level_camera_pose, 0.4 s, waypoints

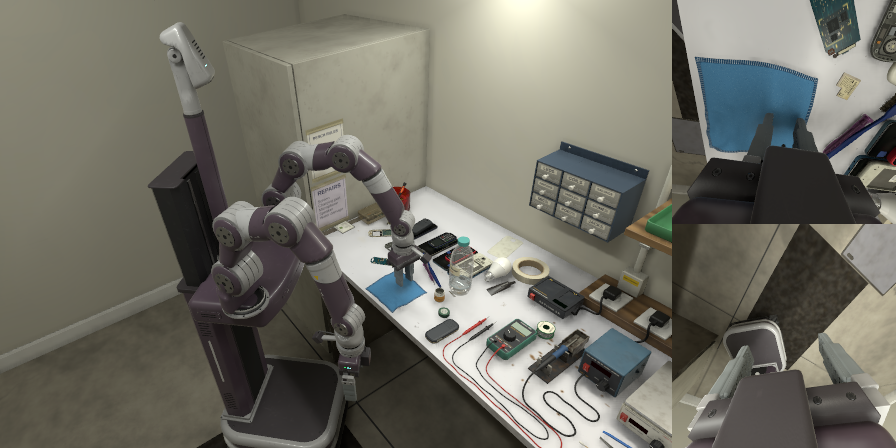R -42 1003 750, 0 100 0, -21 0 -98, 94. L 136 1006 1131, 2 100 0, 83 -1 55, 31. Camera 1030, -5 56 83, 100 9 0
R490751438500600500479500402094 L534752533502600500583499555031

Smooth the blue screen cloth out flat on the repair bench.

R489750438500600500479500402094 L523736529502600500583498555069
